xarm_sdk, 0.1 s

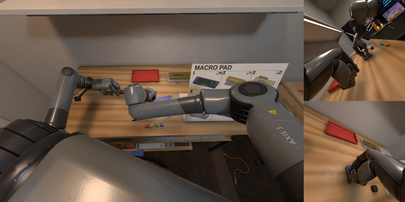R 446 190 42, 0 1 -100, 99 -16 0, 15, tips 17 31 123, 25 63 124, 6 62 124, -13 40 67. L 420 359 65, 25 -47 -85, -40 75 -53, 0, tips 23 -44 81, 23 -47 124, 6 -44 75, -13 -41 67. Head 22 56. Camera 116 27 594, 52 21 -83, 37 -93 0
right.set_servo_cartesian([446.3, 190.0, 41.9, -179.8, -0.3, 80.7])
right.set_gripper_position(133)
right.move_thumb(16.8, 31.1, 123.5)
right.move_index(24.9, 62.8, 124.3)
right.move_middle(5.6, 62.3, 124.2)
right.move_ring(-13.1, 40.4, 66.7)
left.set_servo_cartesian([419.8, 358.9, 65.3, -148.0, 0.0, -151.6])
left.set_gripper_position(0)
left.move_thumb(23.2, -44.1, 80.6)
left.move_index(23.5, -46.9, 123.7)
left.move_middle(5.6, -44.0, 74.6)
left.move_ring(-13.1, -40.6, 66.9)
head.move(21.9, 56.0)

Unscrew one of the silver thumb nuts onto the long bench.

right.set_servo_cartesian([447.0, 191.3, 42.4, -180.0, 0.2, 66.4])
right.set_gripper_position(136)
right.move_thumb(17.0, 31.1, 123.7)
right.move_index(25.0, 62.7, 124.3)
right.move_ring(-13.2, 40.5, 66.5)
left.set_servo_cartesian([420.0, 359.0, 65.7, -148.0, 0.0, -151.6])
left.move_thumb(23.4, -43.8, 80.6)
left.move_index(23.7, -46.3, 123.5)
left.move_middle(5.6, -43.6, 75.2)
left.move_ring(-13.2, -40.6, 66.8)
